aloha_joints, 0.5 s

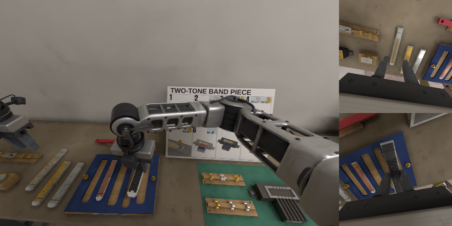R joints 75 16 -82 106 -104 98 115, 364 -6 86, 2 -1 -100, -45 -89 0, 27. L joints 97 49 -101 72 -84 86 -1, 533 345 133, 0 0 -100, -38 -92 0, 38. Torso joints 383. Base. Camera 123 -28 472, 76 -26 -59, -32 -95 0
[1.694, 0.859, -1.761, 1.255, -1.464, 1.501, -0.010, 0.34, 1.301, 0.288, -1.431, 1.857, -1.823, 1.715, 2.006, 0.25, 0.383, 0.000, 0.000, 0.000]

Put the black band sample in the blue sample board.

[1.694, 0.859, -1.761, 1.255, -1.463, 1.501, -0.010, 0.34, 1.279, 0.036, -1.503, 1.524, -1.903, 1.617, 1.832, 0.16, 0.383, 0.000, 0.000, 0.000]
